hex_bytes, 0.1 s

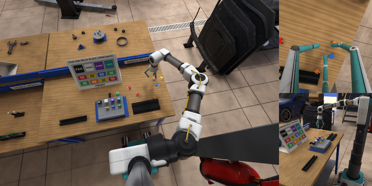R 112 1060 639, -1 100 4, 100 2 -9, 46, tips 0 -29 199, 26 15 200, -25 14 199. Base. Camera 1136, 0 91 41, 100 0 0

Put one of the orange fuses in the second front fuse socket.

82381C85580B7F3832BCD800800800800800800800800800800800800
